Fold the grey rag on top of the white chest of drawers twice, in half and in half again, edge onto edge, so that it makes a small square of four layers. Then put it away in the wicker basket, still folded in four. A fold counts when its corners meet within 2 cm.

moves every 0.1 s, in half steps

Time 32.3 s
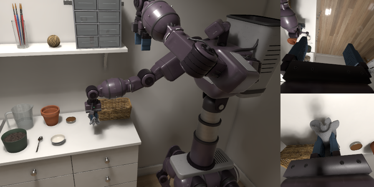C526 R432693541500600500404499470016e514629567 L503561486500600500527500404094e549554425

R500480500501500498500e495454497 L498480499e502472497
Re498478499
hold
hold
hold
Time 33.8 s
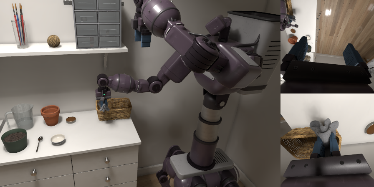C526 R446684571500600500404500473016e530650584 L502557486501600501527501404094e549550425

R539504590500506500500
R539504590498508499500
R540504589499506497500
R540502589501506498500
R529502564500506500500
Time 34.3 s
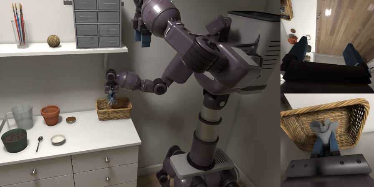C526 R457684595500600500402500478016e541659598 L502557486501600501527501404094e549550425

R512502527
hold
hold
hold
R500506500
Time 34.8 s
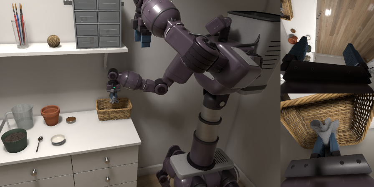C526 R458685599500600500402499479016e542660599 L502557486501600501527501404094e549550425

R500538500492502498500
R499572497487502495500
R500590496482502495500
R500588496481504497500
R502576497486502497500
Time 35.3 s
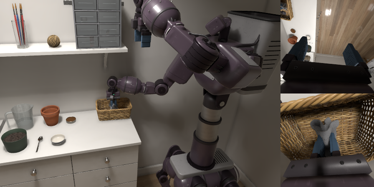C526 R458703598503599487402500480016e543661598 L502557486500600501527501404094e549550425

R501562498492502498500
R501548498
R500536500
R500520500500500500500
hold
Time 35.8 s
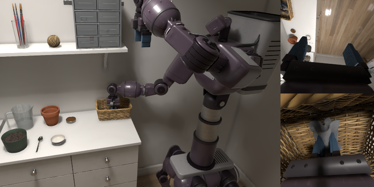C526 R458715598504599484402500480015e542660598 L502557486500600501527501404094e549550425

hold
R500502500498500499539
R500500500498500499540
R500500500500502500540
R500502500500502500540
